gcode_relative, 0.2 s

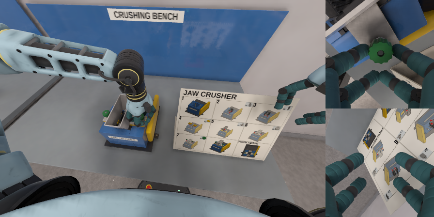R 331 -333 314, 0 -1 -100, 87 49 0, 36, tips 19 -26 131, 19 26 131, -19 26 131, -19 -26 131. L 347 102 183, 0 0 -100, 81 -59 0, 24, tips 19 21 131, 19 -19 131, -19 -7 127, -19 6 127. Camera 127 6 549, 60 5 -80, 9 -100 0

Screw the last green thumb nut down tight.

T1 G91 G1 X0.0 Y0.0 Z0.0 A0.0 B0.0 C0.0 S36.8
T2 G91 G1 X4.4 Y-2.7 Z0.2 A0.0 B0.1 C15.5 S29.9
T2 M100 (thumb) 0.7 4.7 0.3
T2 M100 (index) 0.0 -5.7 0.2
T2 M100 (middle) 0.0 -4.7 1.4
T2 M100 (ring) 0.0 4.6 1.3
